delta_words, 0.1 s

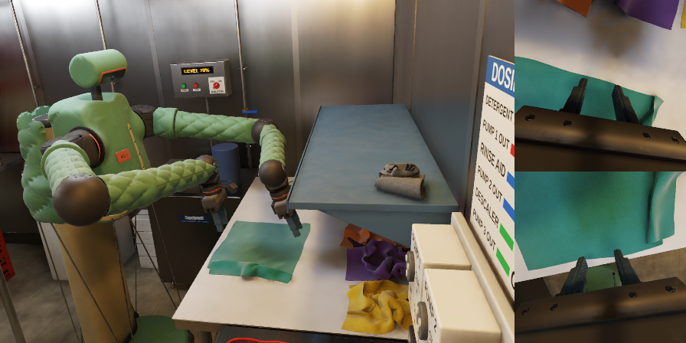R -169 655 1290, 17 99 -4, -22 0 -97, 45. L 82 657 1223, 33 94 -7, -22 0 -98, 42. Base. Camera 1646, -3 34 94, 100 8 0

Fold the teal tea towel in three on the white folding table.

R left 5 down 5 near 7 tipaway 0 close 11 L left 5 down 3 near 17 cw 1 B500500500
